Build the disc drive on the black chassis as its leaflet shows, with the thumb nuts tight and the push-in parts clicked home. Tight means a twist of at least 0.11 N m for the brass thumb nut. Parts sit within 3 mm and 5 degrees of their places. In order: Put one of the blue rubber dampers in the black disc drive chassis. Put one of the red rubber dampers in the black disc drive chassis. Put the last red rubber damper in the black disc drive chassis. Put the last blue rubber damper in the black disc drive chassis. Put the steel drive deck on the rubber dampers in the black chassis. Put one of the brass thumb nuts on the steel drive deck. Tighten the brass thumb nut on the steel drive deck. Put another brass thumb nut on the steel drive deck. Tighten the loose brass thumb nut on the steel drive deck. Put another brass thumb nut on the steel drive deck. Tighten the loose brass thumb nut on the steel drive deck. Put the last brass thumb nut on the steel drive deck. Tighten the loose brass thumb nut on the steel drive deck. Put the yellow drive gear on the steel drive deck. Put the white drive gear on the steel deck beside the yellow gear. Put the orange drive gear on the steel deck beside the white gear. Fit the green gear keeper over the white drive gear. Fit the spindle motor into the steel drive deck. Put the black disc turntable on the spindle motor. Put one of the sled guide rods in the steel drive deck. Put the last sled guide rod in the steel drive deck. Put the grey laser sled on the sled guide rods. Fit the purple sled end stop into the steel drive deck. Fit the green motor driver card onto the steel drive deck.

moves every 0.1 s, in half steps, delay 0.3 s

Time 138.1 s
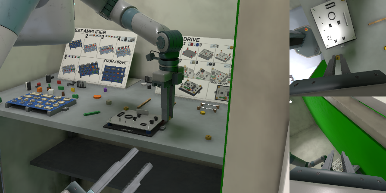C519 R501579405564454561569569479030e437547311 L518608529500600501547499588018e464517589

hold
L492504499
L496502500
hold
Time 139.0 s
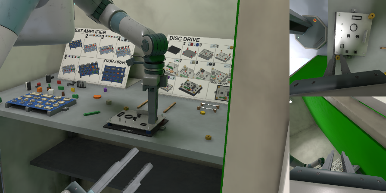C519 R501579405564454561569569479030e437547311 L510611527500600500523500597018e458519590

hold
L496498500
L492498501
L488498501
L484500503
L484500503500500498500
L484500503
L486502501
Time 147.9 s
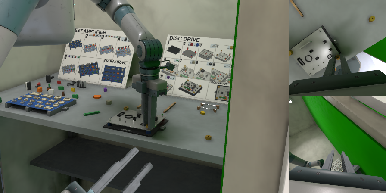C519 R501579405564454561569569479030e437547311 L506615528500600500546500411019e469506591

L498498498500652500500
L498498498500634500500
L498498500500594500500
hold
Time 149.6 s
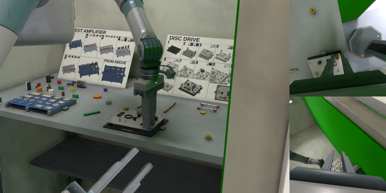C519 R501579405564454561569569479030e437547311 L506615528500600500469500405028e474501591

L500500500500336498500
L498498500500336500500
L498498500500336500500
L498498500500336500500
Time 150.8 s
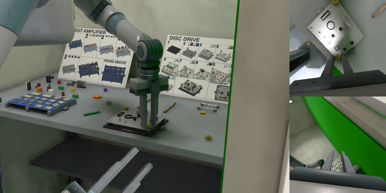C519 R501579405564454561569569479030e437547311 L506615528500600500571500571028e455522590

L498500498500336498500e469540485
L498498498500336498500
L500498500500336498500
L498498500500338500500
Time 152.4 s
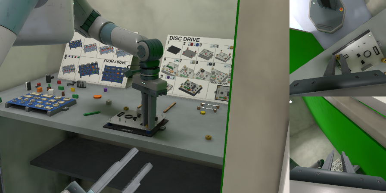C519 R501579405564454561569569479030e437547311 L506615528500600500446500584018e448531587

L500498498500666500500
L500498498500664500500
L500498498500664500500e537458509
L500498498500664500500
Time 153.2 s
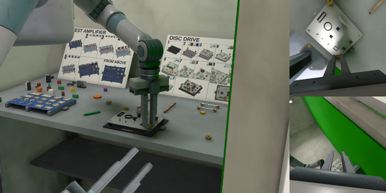C519 R501579405564454561569569479030e437547311 L506615528500600500597500524018e460517591

L498498498500664500500
L498498498500664500500
L498498498500666500500e549448496
L498498498500666500500
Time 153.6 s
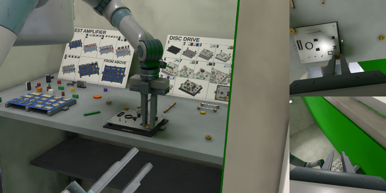C519 R501579405564454561569569479030e437547311 L506616528500600501586500449018e464512592

L498498498500666500500
L498498498500662502500
L498498498500652502500
L498498498500628502515
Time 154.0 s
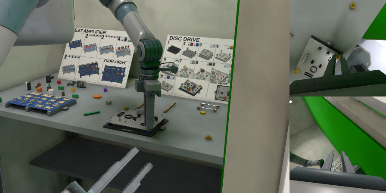C519 R501579405564454561569569479030e437547311 L506616528500600500503500400018e473502591

L498498498500556500510
L498496500500476500500
L498498502500404500500
L498498502500364500500
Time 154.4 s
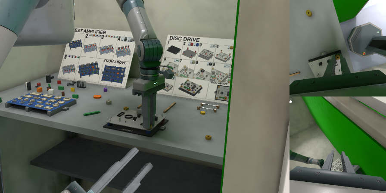C519 R501579405564454561569569479030e437547311 L506616528500600500431500428032e480495589

L498500500500346498500
L498498500500338498500
L498498500500336498500
L498498500500336500500e455546504
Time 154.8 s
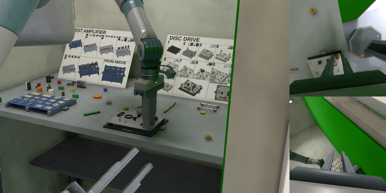C519 R501579405564454561569569479030e437547311 L506615528500600500459500409028e476499590

L498500500500336500500
L500500500500336500500
L498500500502336498500
L500498500502336498500e464542497
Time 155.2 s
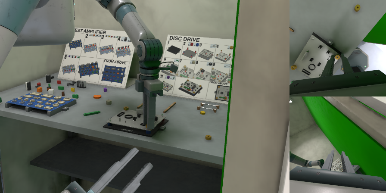C519 R501579405564454561569569479030e437547311 L506615528500600500544500410028e468507592

L498498500502336498500
L498498500500334498500
L498500500500334500500
L498500500500336498500e466540493
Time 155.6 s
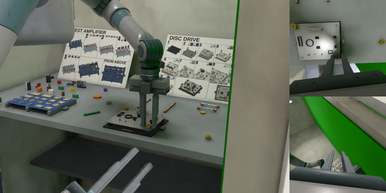C519 R501579405564454561569569479030e437547311 L506615528500600500598500478028e462514591

L498500500500336498500
L498498500500336498500
L498498498500336500500
L498498498500336500500e469540485
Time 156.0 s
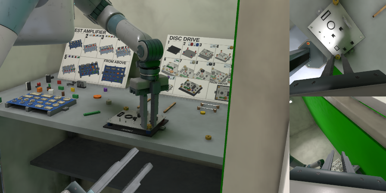C519 R501579405564454561569569479030e437547311 L506615528500600500578500563028e456521590

L498500500500336500500
L498500500500336498500
L498500500500334498500e468542481
L498498500500338498500
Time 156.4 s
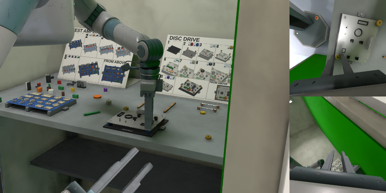C519 R501579405564454561569569479030e437547311 L506615528500600500500500600028e451527588

L500498500500348498500
L498498500500366500500
L498500500500406500500
hold
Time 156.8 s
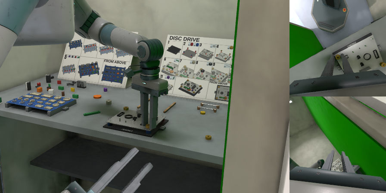C519 R501579405564454561569569479030e437547311 L506615528500600500422500563028e446534586

hold
hold
L498498498
hold
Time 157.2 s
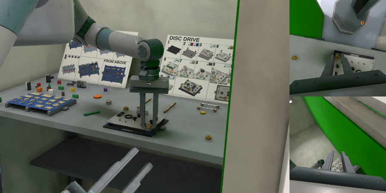C519 R501579405564454561569569479030e437547311 L506615528500600500400500507028e442539582

L498498498500520500472
L498498500500556500500e515480511
L498498500500596500500
L500498500500630500500
L500498500500650500500e532456523
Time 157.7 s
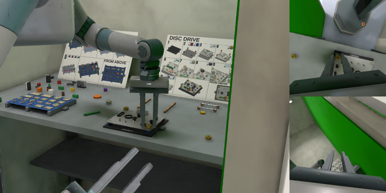C519 R501579405564454561569569479030e437547311 L506615528500600500400500507028e442539582

L500498500500660500500
L500498500500662500500
L500498500500664500500
L500498500500664500500e535456517
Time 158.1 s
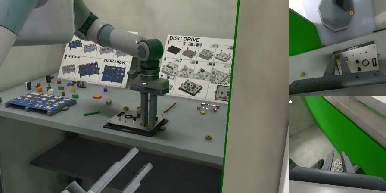C519 R501579405564454561569569479030e437547311 L506615528500600500429500570018e447532586

L500498498500664500500
L500498498500664500500
L500498498500664500500
L500498498500666500500e537456509
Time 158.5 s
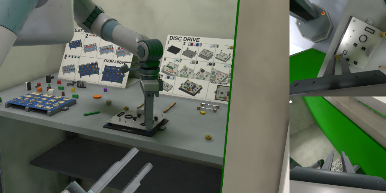C519 R501579405564454561569569479030e437547311 L506616528500600500510500600018e452526589

L500498498500666500500
L500498498500666500500
L500498498500664500500
L500498498500664500500e540454506
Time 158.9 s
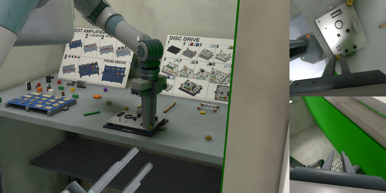C519 R501579405564454561569569479030e437547311 L506616528500600500584500555018e457519591

L500498498500664500500
L500498498500664500500
L500496498500664500500
L500496498500666500500
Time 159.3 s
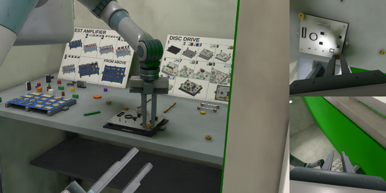C519 R501579405564454561569569479030e437547311 L506616528500600500595500469018e463512592

L500496498500666500500e549448494
L500496498500666500500
L500496498500664500500
L500496498500658500500
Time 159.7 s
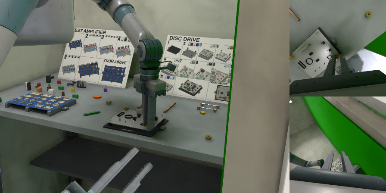C519 R501579405564454561569569479030e437547311 L506616528500600500546500411018e468507591

L500496498500646500500
L500496498500594500514
L500496498500516500510
L500496498500438500500
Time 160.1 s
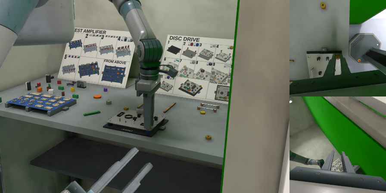C519 R501579405564454561569569479030e437547311 L506616528500600500460500409018e476499590

L496498500500382500500
L496500502500352500500
L496500502500340500500
L498500502500336498500
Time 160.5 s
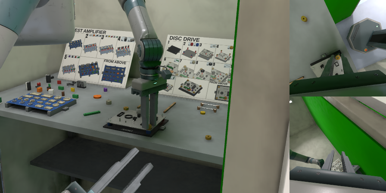C519 R501579405564454561569569479030e437547311 L507615528500600500442500418028e477498590

L498500500500336498500e455546506
L498498500502336498500
L500498500500336498500
L500498500500336500500
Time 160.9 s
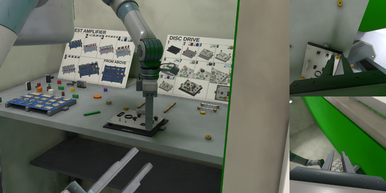C519 R501579405564454561569569479030e437547311 L506615528500600500513500401028e471504591

L498500500500336500500
L498500500500336500500
L498500500502336498500e464542495
L498498500502336498500
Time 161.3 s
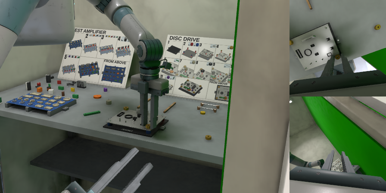C519 R501579405564454561569569479030e437547311 L506615528500600500590500457028e462513592

L498498498500336498500
L498498498500334498500
L498500500500334498500e469540489
L498500500500336500500
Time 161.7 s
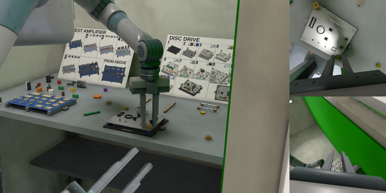C519 R501579405564454561569569479030e437547311 L506615528500600500594500533028e458518591

L498500500500336500500
L500498498500336500500
L498498498500336498500
L498498500500336498500e468540481
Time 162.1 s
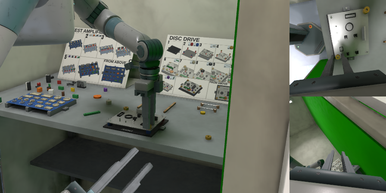C519 R501579405564454561569569479030e437547311 L506615528500600501522500597028e451526589

L498498500500336498500
L498498500500342498500
L498500500500354500500
L498500500500404500472
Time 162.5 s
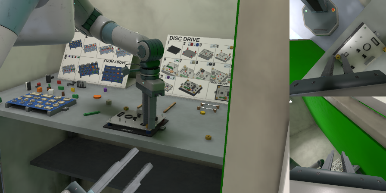C519 R501579405564454561569569479030e437547311 L506615528500600500438500579028e446533586

L498500500500484500500e500502500
L500498498500562498500
L500498498500618500500
L500498498500648500500
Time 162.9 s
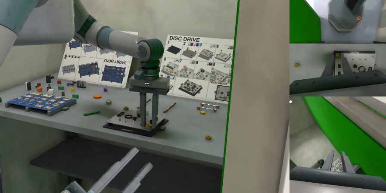C519 R501579405564454561569569479030e437547311 L506615528499600500402499522019e443538583

L500498498500660500500e534454523
L500498498500664500500
L500498498500664500500
L500498498500664500500
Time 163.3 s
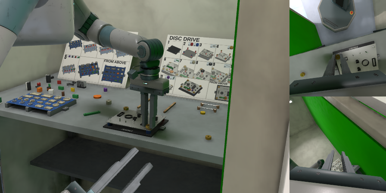C519 R501579405564454561569569479030e437547311 L506615528500600500429500570019e447533586

L500498498500666500500e535456515
L500498498500666500500
L500498498500666500500
L500498498500664500500
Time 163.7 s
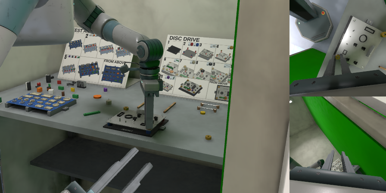C519 R501579405564454561569569479030e437547311 L506615528500600500509500600019e452526589

L500498498500664500500e537456507
L500498498500664500500
L500498498500666500500
L500498498500666500500
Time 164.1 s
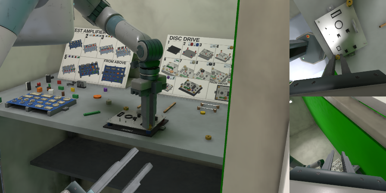C519 R501579405564454561569569479030e437547311 L506615528500600500577500564019e456521590

L500498498500666500500
L498498498500664500500e544454500
L498498498500664500500
L498498498500664500500
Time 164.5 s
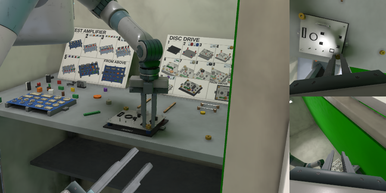C519 R501579405564454561569569479030e437547311 L506615528500600500598500480019e461514592

L498498498502664500500
L498498498502664500500
L498498498502664500500
L498498498500658502500
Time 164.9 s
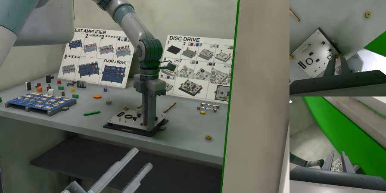C519 R501579405564454561569569479030e437547311 L506615528500600500535500406019e470505592

L498498498500646502500e558446481
L498498498500616502500
L498498498500572500500
hold
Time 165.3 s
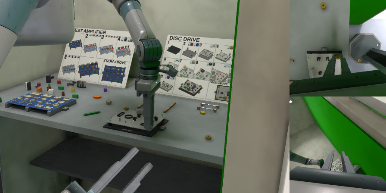C519 R501579405564454561569569479030e437547311 L506616528500600500451501413019e478498590

L498498500500512500500
hold
hold
hold
